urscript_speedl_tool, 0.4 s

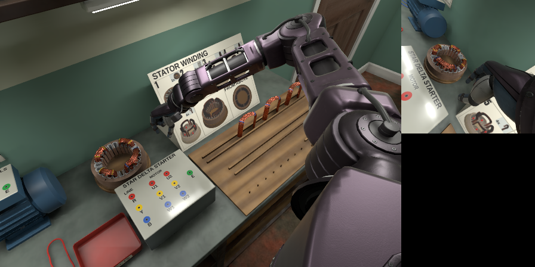R -136 519 479, -6 99 -13, -91 0 42, 17, tips 13 19 105, 13 60 105, 6 37 60, -8 34 55, -18 33 48. Base. Camera 674, -3 74 67, 100 4 0

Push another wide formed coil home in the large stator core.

speedl(in_tool([-0.152, -0.136, -0.023, -0.06, 0.14, 0.30]), a=5)
rq_move(192)
set_thumb([0.000, 0.000, 0.000])
set_index([0.000, 0.000, 0.000])
set_middle([-0.001, 0.000, 0.004])
set_ring([0.000, 0.000, 0.000])
set_little([0.000, 0.000, 0.000])
set_base([0.000, 0.000, 0.000])
